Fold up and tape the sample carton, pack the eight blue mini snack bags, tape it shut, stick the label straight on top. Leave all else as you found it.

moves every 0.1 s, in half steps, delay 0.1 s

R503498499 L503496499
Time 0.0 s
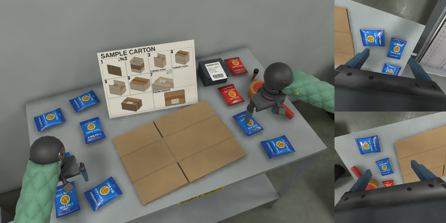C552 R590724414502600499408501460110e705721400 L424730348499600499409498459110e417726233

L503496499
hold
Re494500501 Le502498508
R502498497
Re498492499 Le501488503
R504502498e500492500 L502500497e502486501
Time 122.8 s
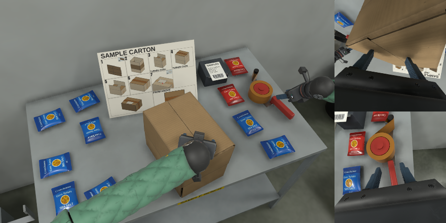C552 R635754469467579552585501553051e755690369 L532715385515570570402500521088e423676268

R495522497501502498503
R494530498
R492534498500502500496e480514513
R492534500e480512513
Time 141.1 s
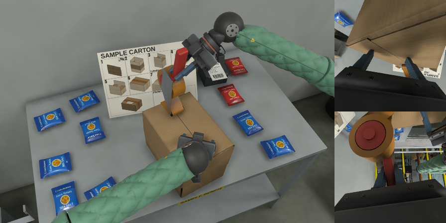C552 R508668411427560468551516416022e663682407 L532715384516569570402500522088e423677268

R513504481504500501500
R514504477503500503500
R517504476503500503500
R517506476504500501500
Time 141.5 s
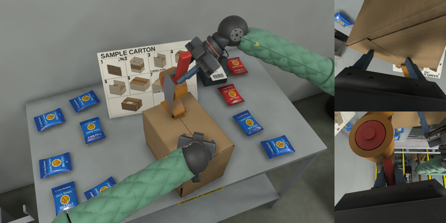C552 R511668407425559470550520416022e667683407 L532715384516569570402500521088e423677268

R517506476504500501500
R515504475e507518498
R515504475502500501500 L502512499
R515506475502500501500
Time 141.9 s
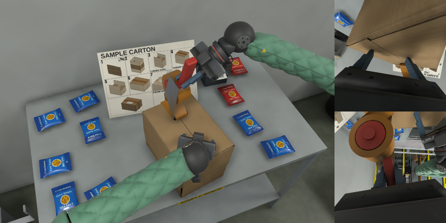C552 R513668402424559472550524417022e671684406 L532715384516569570402500521088e423677268

R517504476504500501500
R517504476504500501500
R514504477502500501500
R516504477502500501500
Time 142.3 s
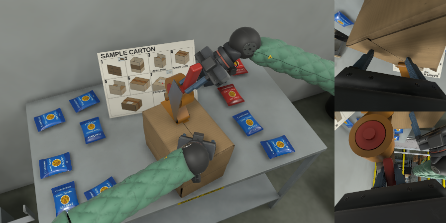C552 R516668398423558474549529418022e675684406 L532715384516569571402500521088e423677268

R517504476502498501500
R517506476503498503500
R515506475504500501500
R515506475502500501500
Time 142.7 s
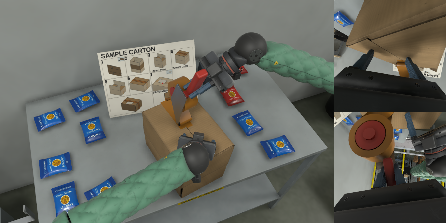C552 R519669394422557476549533419022e679685406 L532715384516569571402500521088e423677268

R515506475500500500500
R514508477502500501500
R514508477502500501500
R515506475500500500500
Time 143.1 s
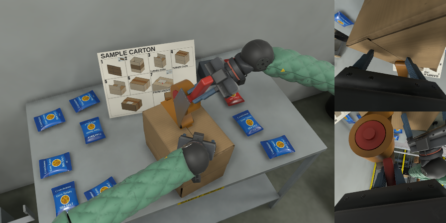C552 R522669389420556479548537420022e682685405 L532715384516569571402500521088e423677268

R514506477500500500500
R511504482
R508504486499500498500
R505504489
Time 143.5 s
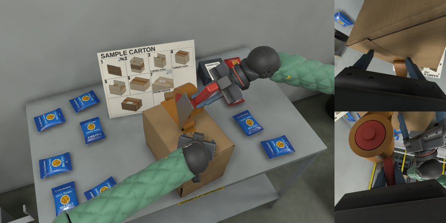C552 R524670385419556480547540421022e685686405 L532715384516569571402500521088e423677268

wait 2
R501502496
hold
L502510499
L502506499
L500504500498500501493
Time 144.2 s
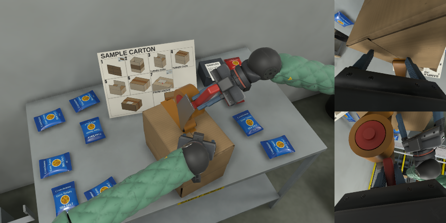C552 R524670384419556480547540421022e685685405 L532715384516569570402500521088e423677268

L496502501
L490500499498500501478
L482500499
L473500499500500500486
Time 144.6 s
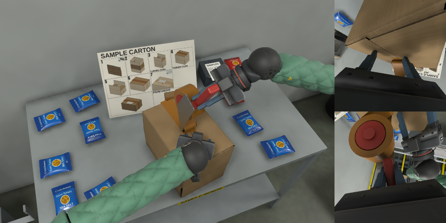C552 R524670385419556480547540421022e685685405 L530715385515570570402500522066e422676266

L469500498
L469500498499500502485
L469502498
L471502499500500500486
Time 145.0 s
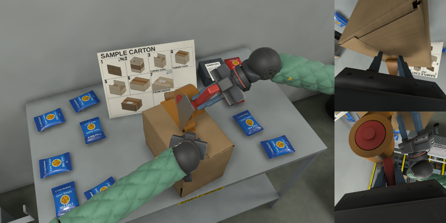C552 R524670384419556480547540421022e685685405 L524715385515570570402500522037e421676261

L471502499
L470502502500498500486
L471504500e497496487
L469504500498500501494
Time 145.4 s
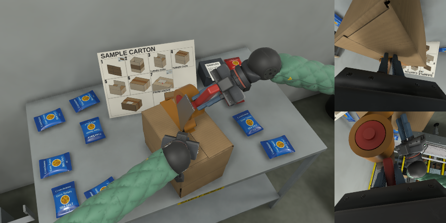C552 R524670384419556480547540421022e685685405 L518715385515569570402500521006e419676255

L475504500
R502504499 L484504500
L492504500
hold
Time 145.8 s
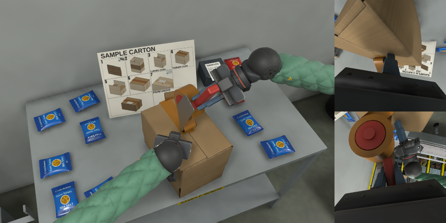C552 R524670384419556480547540421022e685685405 L513715385515570570402500522000e419675252

hold
hold
hold
L502506501
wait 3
L501508498
hold
L502506499
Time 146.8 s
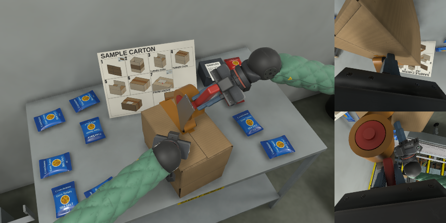C552 R524670384419556480547540421022e685685405 L513715385515570570402500522000e419675252

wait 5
L502508501
hold
Re496504499 Le502504509
R502506499
Re499496498 L502510499e502494509
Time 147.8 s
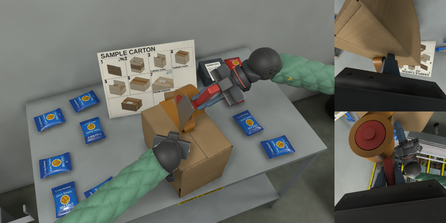C552 R524669384419556480547540421022e685685404 L513715385515570570402500522000e419674252

Re501494498 Le502490509
Re499490498 Le504486509
Re499492496 Le504488509
Re501488496 Le504484509
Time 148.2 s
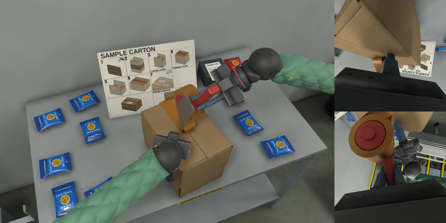C552 R524670384419556480547540421022e686682404 L513715385515570570402500522000e419671252

Re501488496 Le504486509
Re501490496 Le504488509
Re499492496 Le506488510
Re500490494 Le506486510
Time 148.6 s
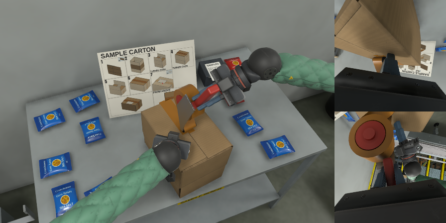C552 R524670384419556480547540421022e688678403 L513715385515570570402500522000e419667252

Re500486494 Le506482510
Re502484494 Le505480512
Re500484494 Le505482512
Re500486494 Le505484512
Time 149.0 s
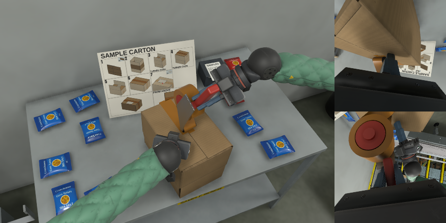C552 R524670384419556480547540421022e689674402 L513715385515570570402500522000e420662252

Re500484494 Le507482512
Re498482493 L502508499e507482512
R502504499e498484493 Le507484512
Re497490495
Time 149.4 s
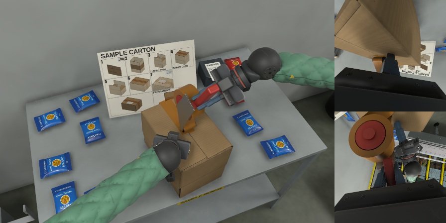C552 R524670384419556480547540421022e691669400 L513715385515570570402500522000e420658252

hold
Re494498498 Le503496511
hold
hold
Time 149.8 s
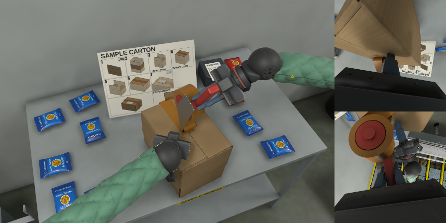C552 R524670384419556480547540421022e691668400 L513715385515570570402500522000e421656253

hold
hold
Re494502500 Le503502511
R502506499e494498498 Le505498512
Re495494497 Le505494512
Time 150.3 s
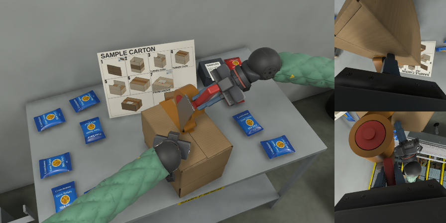C552 R524670384419556480547540421022e691667400 L513715385515570570402500522000e421655253

Re495490495 L502510499e507492512
Re495488495 Le507488512
Re496486493 Le507486512
Re498484493 Le509484513
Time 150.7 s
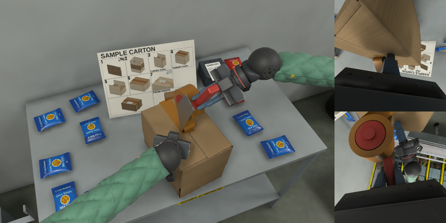C552 R524670384419556480547540421022e692664398 L513715385516570570402500522000e421652253

Re498484493 Le509484513
Re496484493 Le509486513
Re496486493 L502508499e509486513
R502504499e495486495 Le509488513
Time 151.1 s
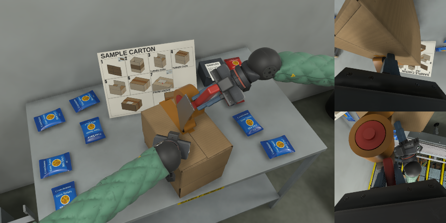C552 R524670384419556480547540421022e693660397 L513715385515570570402500522000e422648253

Re495490497 Le507490512
hold
Re492500498 Le505500512
hold
